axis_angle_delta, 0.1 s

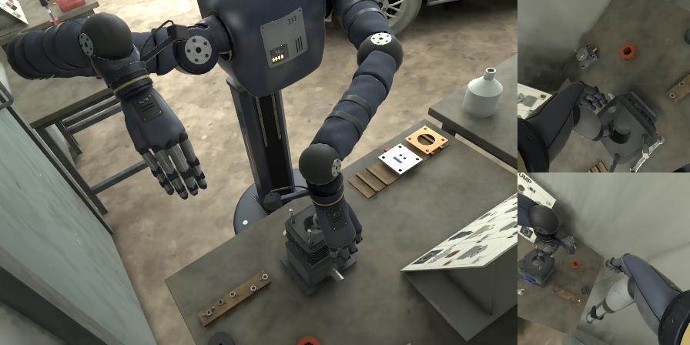R 411 -396 444, 0 0 -100, 100 0 0, 96, tips 15 -12 123, 21 106 124, 4 106 125, -13 107 122, -28 104 102. L 527 -198 165, -40 12 -91, -90 12 41, 42, tips 15 -18 124, 21 -75 125, 4 -75 125, -12 -75 121, -27 -77 109. Base. Camera 894 -457 894, -63 25 -74, 52 84 -16

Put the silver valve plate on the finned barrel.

right position: 0.0 0.0 0.0
left position: -0.3 0.0 0.8; gripper: 4.2; thumb: 0.0 0.0 0.0; index: 0.0 0.0 0.0; middle: 0.0 0.0 0.0; ring: 0.0 0.1 0.0; little: 0.0 0.0 0.0
